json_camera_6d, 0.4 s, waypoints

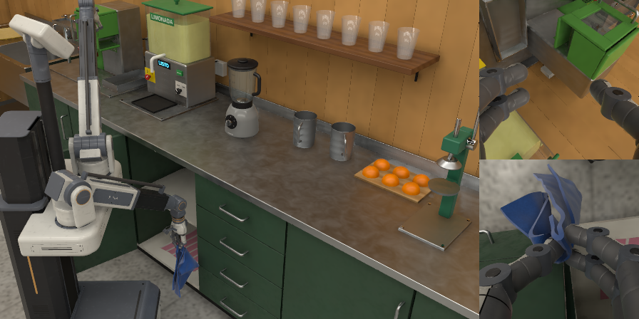R -288 414 2515, -2 87 49, -66 -38 65, 0, tips 0 -4 145, 12 12 147, -12 11 146. L -734 -695 2638, -13 9 99, -56 -83 0, 52, tips 0 36 145, 12 -34 147, -12 -34 146. Camera 2073, 1 -87 -49
{"right": {"position": [-0.288, 0.414, 2.515], "rotation": [-0.753, 0.313, -0.579, -0.658, -0.378, 0.651], "gripper": 0.000, "thumb": [0.000, -0.004, 0.145], "index": [0.012, 0.012, 0.147], "middle": [-0.012, 0.011, 0.146]}, "left": {"position": [-0.734, -0.695, 2.638], "rotation": [-0.818, 0.552, -0.162, -0.560, -0.828, 0.003], "gripper": 0.052, "thumb": [0.000, 0.036, 0.145], "index": [0.012, -0.034, 0.147], "middle": [-0.012, -0.034, 0.146]}}

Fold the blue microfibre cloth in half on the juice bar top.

{"right": {"position": [-0.287, 0.396, 2.504], "rotation": [-0.753, 0.314, -0.579, -0.658, -0.378, 0.651], "gripper": 0.000, "thumb": [0.000, 0.017, 0.132], "index": [0.012, -0.007, 0.138], "middle": [-0.012, -0.005, 0.138]}, "left": {"position": [-0.734, -0.714, 2.628], "rotation": [-0.818, 0.552, -0.162, -0.560, -0.828, 0.003], "gripper": 0.053, "thumb": [0.000, 0.036, 0.145], "index": [0.012, -0.034, 0.146], "middle": [-0.012, -0.034, 0.146]}}
